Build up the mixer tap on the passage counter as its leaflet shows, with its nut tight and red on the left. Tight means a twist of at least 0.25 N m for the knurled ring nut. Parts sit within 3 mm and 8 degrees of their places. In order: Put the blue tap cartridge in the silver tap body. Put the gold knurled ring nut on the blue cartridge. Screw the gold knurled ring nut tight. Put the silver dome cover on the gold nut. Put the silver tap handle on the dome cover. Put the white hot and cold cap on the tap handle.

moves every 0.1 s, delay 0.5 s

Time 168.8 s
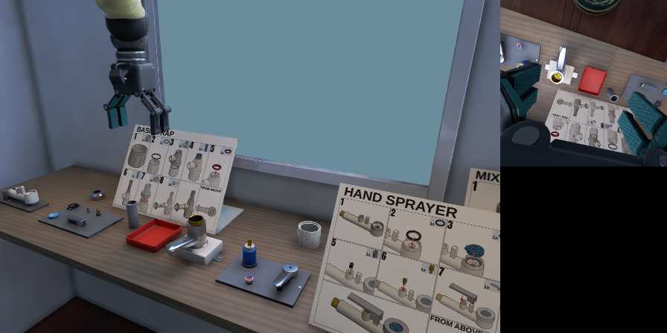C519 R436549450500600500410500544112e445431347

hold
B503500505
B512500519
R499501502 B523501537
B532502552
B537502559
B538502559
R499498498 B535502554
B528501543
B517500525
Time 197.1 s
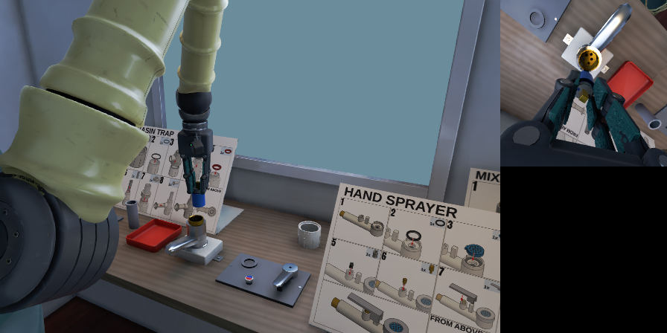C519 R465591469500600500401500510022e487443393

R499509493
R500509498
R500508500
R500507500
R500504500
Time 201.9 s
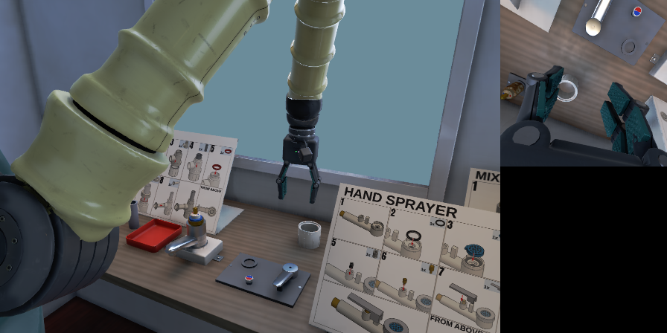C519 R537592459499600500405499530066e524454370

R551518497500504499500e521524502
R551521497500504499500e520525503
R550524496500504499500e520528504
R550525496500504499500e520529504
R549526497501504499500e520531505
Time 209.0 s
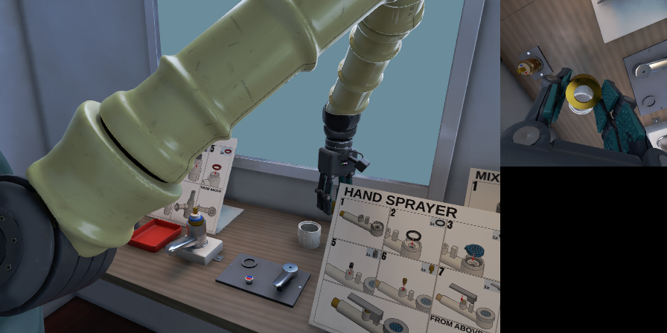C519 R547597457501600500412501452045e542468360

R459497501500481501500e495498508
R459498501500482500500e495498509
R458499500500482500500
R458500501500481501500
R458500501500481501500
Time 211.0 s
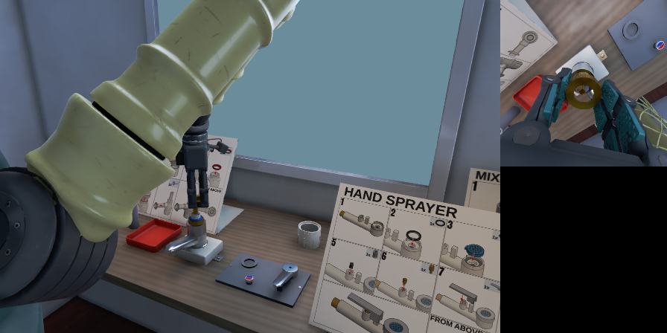C519 R464598461500600500518500402045e522463390

hold
hold
hold
R500500500
R501500500
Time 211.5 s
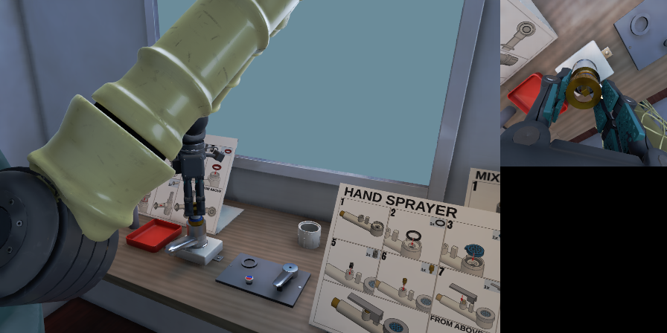C519 R464602462500600500518500402045e521464393

hold
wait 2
R499505499
R499511499
R500511499
R500508500
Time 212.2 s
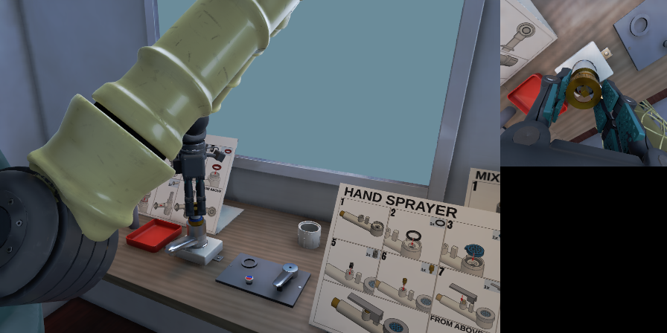C519 R464602462500600500518500402045e522464393

R500506499
R500505500
R499503500
hold
hold
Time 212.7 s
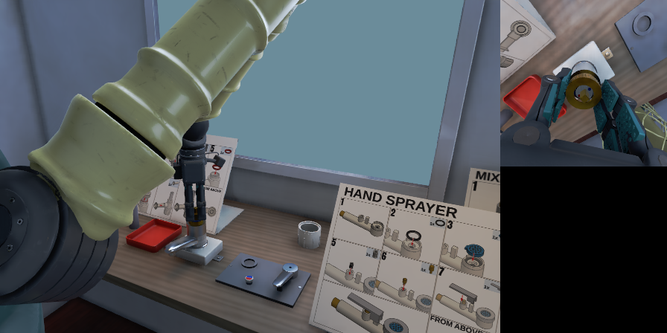C519 R464606461500600500518500402045e521465396

R500499501
hold
R500500501500501500500
R500502501500504500504
R500502501500513500500e494497502
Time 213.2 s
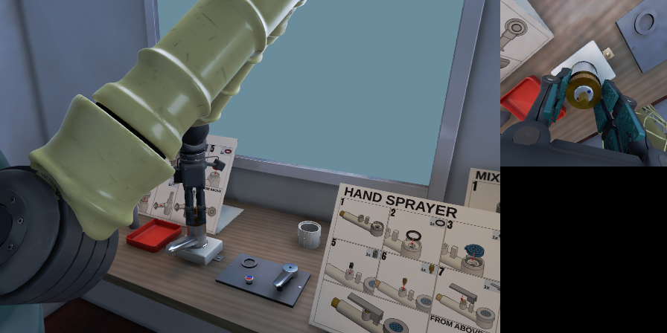C519 R464608461500600500518500402045e520466397

R500502501500524500500e487492503
R500502501500537500500e477485505
R500502501500547499500e468480506
R500502501500551499500e462479507
R500502501500552499500e459479507
R499502500500552499500
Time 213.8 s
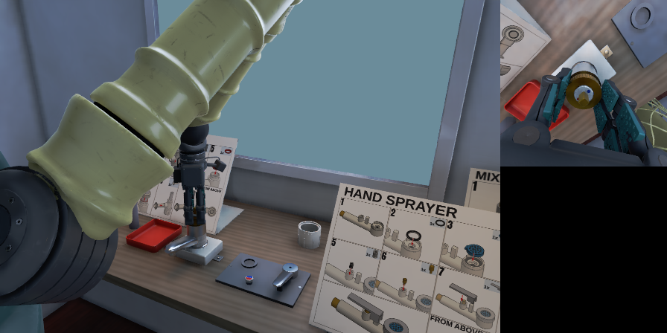C519 R464608461500600500499500400045e517464397

R499502500500552499500
R499502500500552499500
R499502500500552499500
R499502500500552499500e458489507
R499502500500552499500e460491507
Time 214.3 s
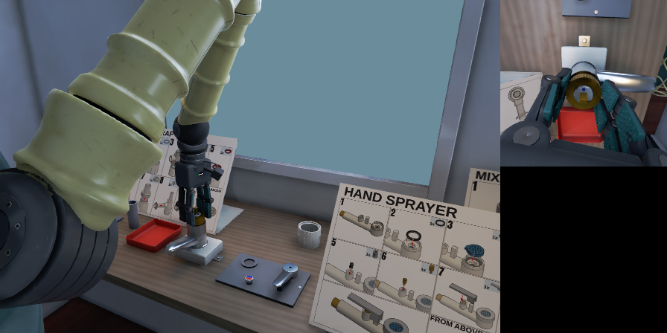C519 R464608461500600500420500440045e499453400

R499501500500552499500
R499501500500552499500
R499501500500551499500
R499501500500552499500
R499501500500552499500
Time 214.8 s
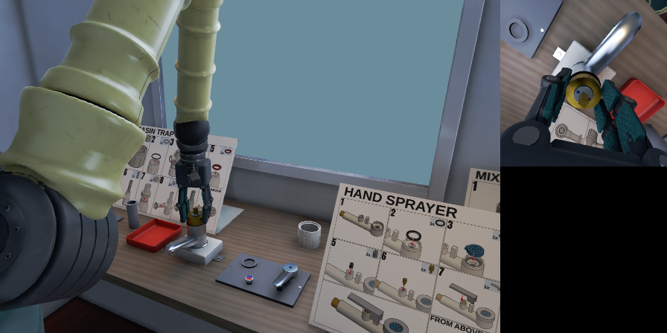C519 R464608461500600500405500531045e478446404

R498501500500552500500
R498501500500552500500e466502506
R499501500500550499500e467503506
R499501500500542499500e471503505
R499501501500532500515e476503504
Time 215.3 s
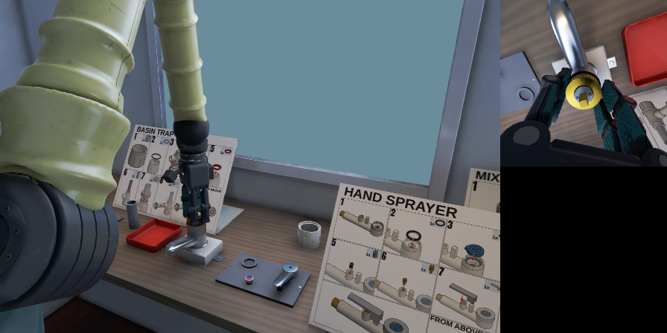C519 R464608461500600500470500596045e458443407

R499501501500518500511e484503503
R499500500500505500500e494501501
R500499499500490500500e506499499
R500499499500477500500e516498497
R500500500500462500500e525498497
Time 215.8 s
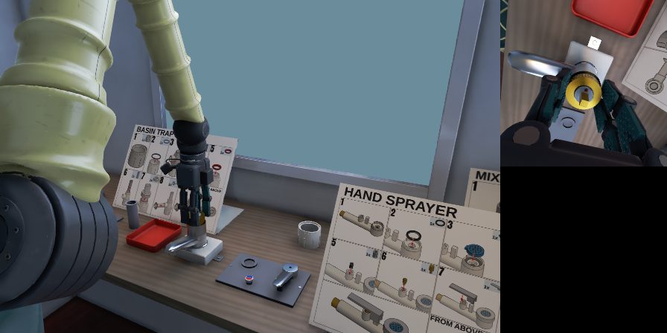C519 R464609462500600500552500585060e443444409

R500500500500451500500e532498496
R500500500500447500500e535499496
R500500500500447500500e536500495
R500500500500447500500e536501495
R500500500500447500500e536503495
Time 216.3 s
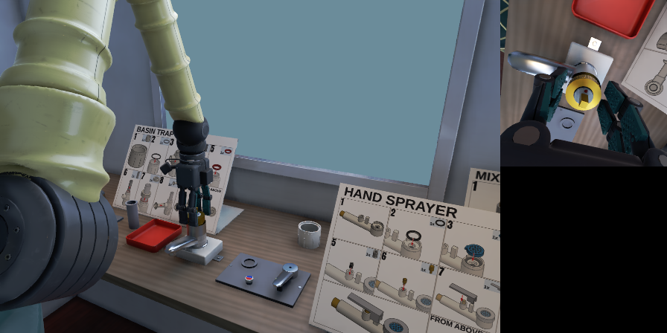C519 R464608461500600500524500597056e447444409

R500500500500447500500e537504495
R499500500500447500500e538506495
R500500500500447500500e539508495
R500500499500447500500e540510495
R499500500500447500500e542512495
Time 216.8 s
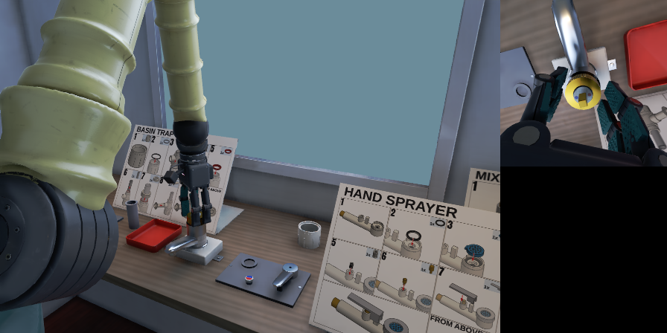C519 R464608461500600500431500572056e467444406

R499500500500447500500e543515495
R500500500500447500500e544517494
R500500500500447500500e544520494
R500500500500446500500e543522494
R500500500500446500500e541523494
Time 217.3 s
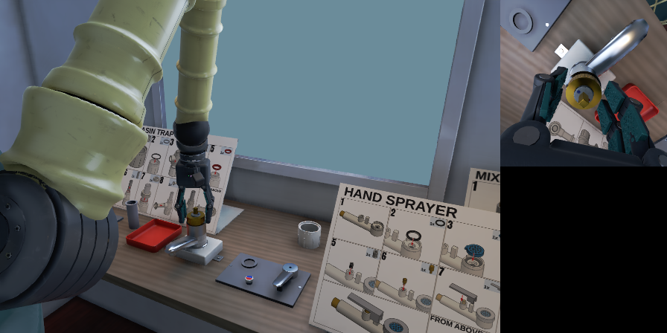C519 R464608461500600500402500480056e488449402

R499500500500447500500e538524495
R499500500500447500500e535525496
R500500500500447500500e532525496
R500500500500447500500e529524496
R499500500500447500500e525523496
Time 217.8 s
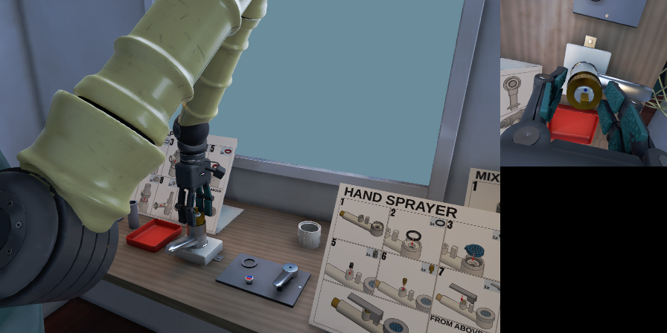C519 R464608461500600500465500406056e511460398

R499500499500446500500e523522497
R499500499500446500500e521521497
R500500500500448500500e518520498
R500500500500457500500e513516498
R499500500500469500485e509511499
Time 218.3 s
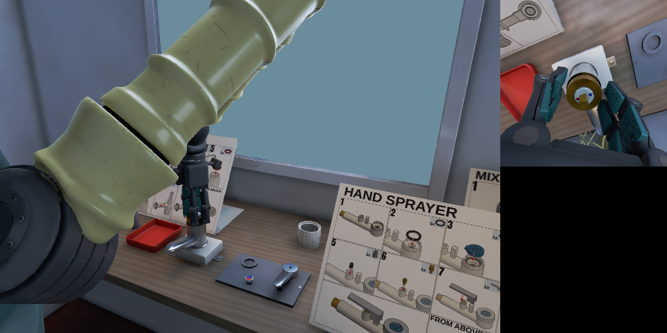C519 R465608461500600500560500420056e528472396

R499500500500483500500
R499500500500494500500
R499500500500499500500
hold
R499500500500500500494
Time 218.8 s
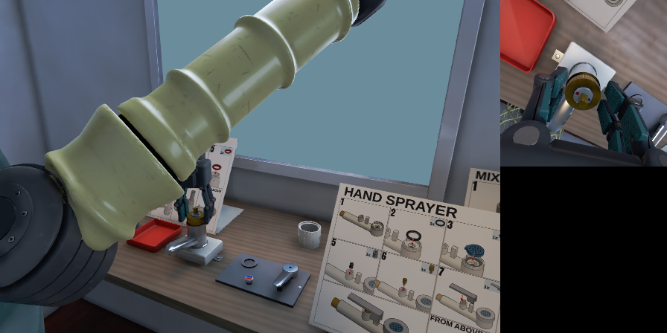C519 R465608461500600500600500492053e536481394

hold
R499500500500502500500
R499500500500512500500
R499500500500524500500
R499500500500538500500e489489501
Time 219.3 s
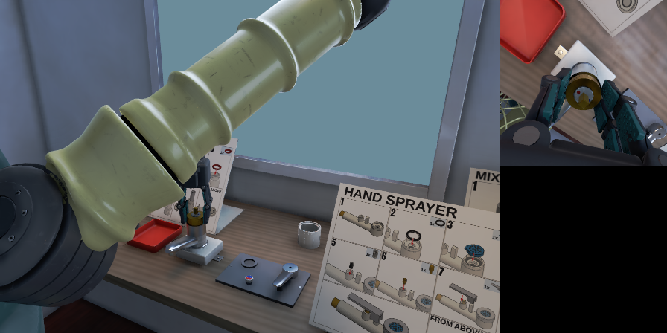C519 R464608461501600500600499497045e537482394

R499500500500548500500e486485502
R499500500500553500500e482481503
R499500500500554500500e479479503
R499500500500554500500e476478503
R499500501500554500500e473477504
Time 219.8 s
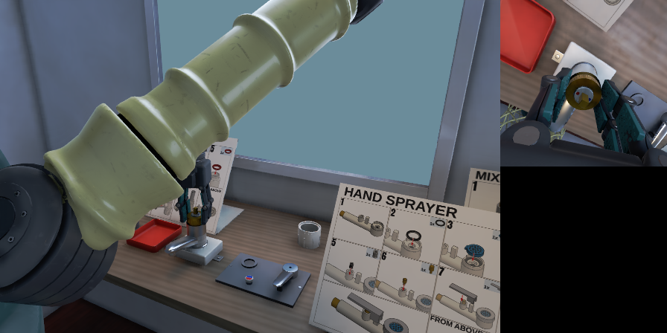C519 R465608461501600500593499464045e534479395

R499500501500554500500e470476505
R499500501500554500500e467475505
R499500501500554499500e463475506
R499500501500554499500e460476506
R499500501500553499500e458477506
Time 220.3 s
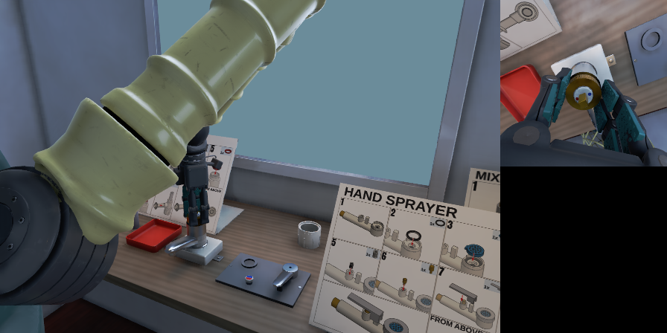C519 R465608461500600499520499402045e522468397

R499500501500553499500e456478507
R499499501500554499500e454479507
R499499501500554499500e453481507
R499499501500554499500e453484506
R499499501500554499500e454487506
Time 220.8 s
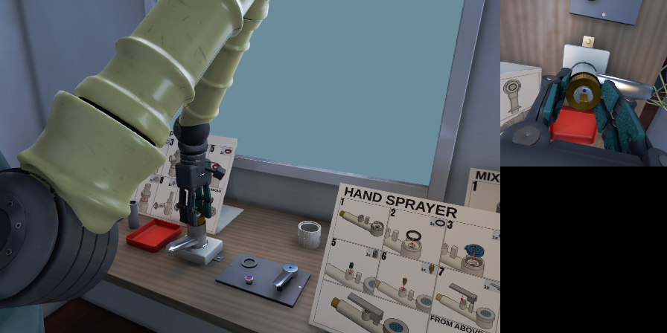C519 R464609461500600500428499430045e503455400

R499499501500554499500e456489506
R499499501500553499500e457491506
R499499501500553499500e457493505
R499499501500554499500e458495505
R500499501500554499500e460497505
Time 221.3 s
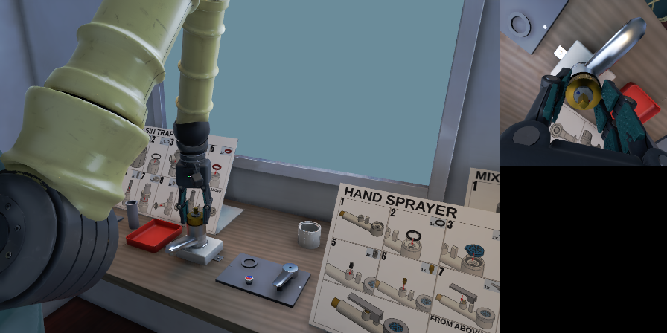C519 R464609461499600500406499533045e481447404

R500499501500554499500e460498505
R500499501500554499500e460500505
R500499501500552499500
R500499501499543499500
R499499500499531499515
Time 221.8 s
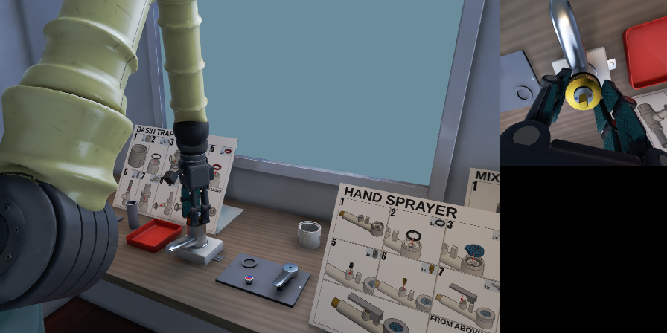C519 R464609461499600500468499595045e461444407

R499499500500517500511
R500500500500504500500
R501501500499490500500
R500501500499476500500
R499500500500462500500
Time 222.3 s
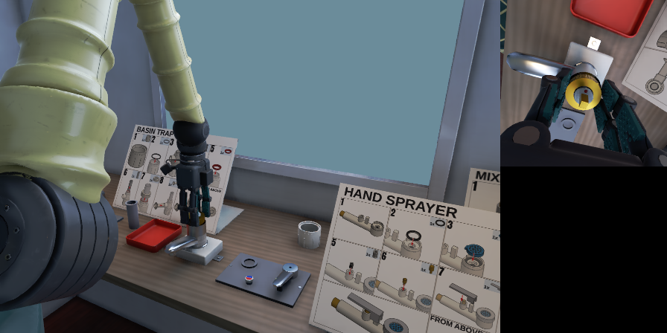C519 R464609461500600500550500587046e444444409

R500499499500452500500
R500499499500447500500e536499495
R499500500500446500500e538500495
R500501500500447500500e537502496
R500500500500447500500e537504495
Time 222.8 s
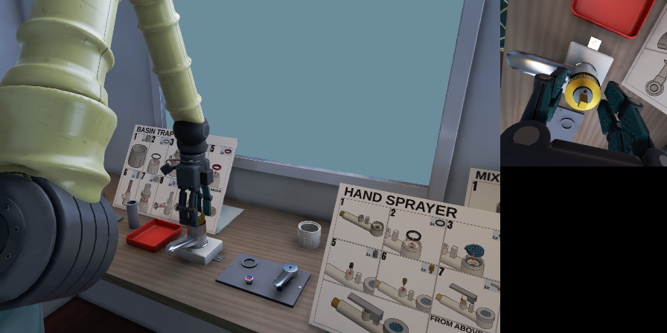C519 R464609462500600500523500597056e449444409

R500500500500447500500e537505495
R499500500500447500500e538507495
R499500500500447500500
R500500500499447500500
R500500500499447500500
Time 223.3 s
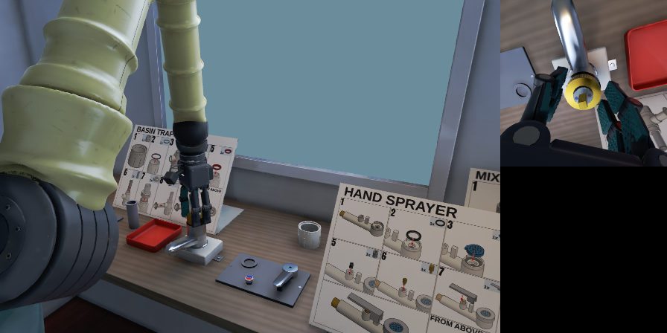C519 R464609461500600500431500572056e468444406

R500500500500447500500e544515494
R499500500500447500500e546518493
R499500500500447500500e545521494
R500500500500446500500e542522494
R500500500500446500500
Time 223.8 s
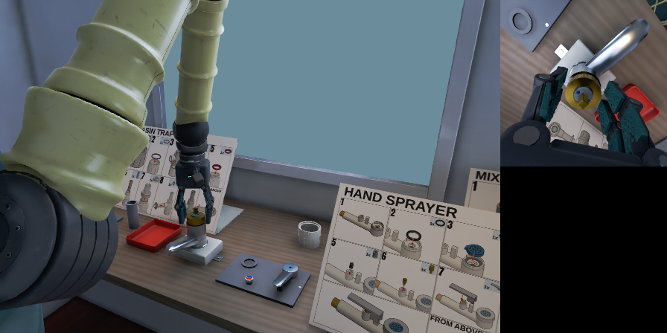C519 R464609461500600499402500480056e489449403

R500500499500447500500
R500499500500447500500e535525495
R499500500499447500500e534526496
R500501500499447500500
R500501500500446500500
